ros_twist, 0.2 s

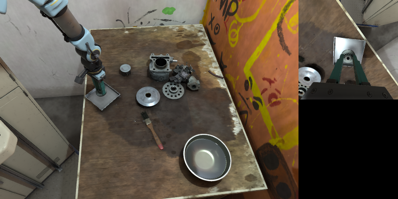R 598 -139 67, 0 0 -100, 0 100 0, 28. Camera 298 -642 822, 44 33 -83, 63 -78 3

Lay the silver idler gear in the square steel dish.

twist: {linear: {x: 0.000, y: 0.000, z: 0.000}, angular: {x: 0.00, y: 0.00, z: 0.00}}
gripper: {position: 0.018}
